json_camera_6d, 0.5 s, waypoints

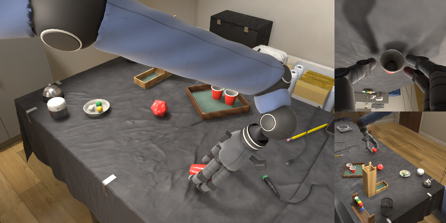R 100 160 774, -51 52 68, -41 55 -73, 63, tips 0 -43 177, 15 43 178, -15 42 178. Camera 623, -1 -80 -60
{"arm": {"position": [0.100, 0.160, 0.774], "rotation": [0.758, 0.648, 0.066, -0.409, 0.552, -0.726], "gripper": 0.063, "thumb": [0.000, -0.043, 0.177], "index": [0.015, 0.043, 0.178], "middle": [-0.015, 0.042, 0.178]}}

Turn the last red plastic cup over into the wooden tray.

{"arm": {"position": [0.099, 0.163, 0.774], "rotation": [0.759, 0.648, 0.066, -0.409, 0.553, -0.726], "gripper": 0.050, "thumb": [0.000, -0.035, 0.177], "index": [0.015, 0.038, 0.178], "middle": [-0.015, 0.035, 0.178]}}
